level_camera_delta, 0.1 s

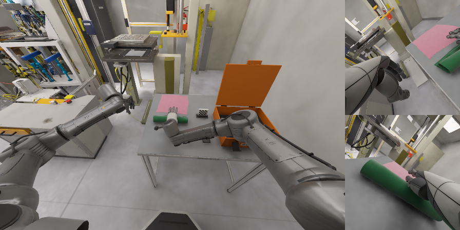R -10 635 572, 4 93 36, 9 -36 93, 36, tips 31 108 97, 29 155 105, 5 165 110, -19 156 105. L -279 515 576, 0 100 2, -9 2 -100, 33, tips 15 -26 134, 25 -75 136, 6 -75 135, -11 -75 131. Base. Camera 1450, 0 70 71, 100 0 0

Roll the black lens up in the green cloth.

R504503535509499499505t499495506i500500500m500500500r500500500 L500500500500500500499t500500500i500500499m500500500r500500500 B500500500
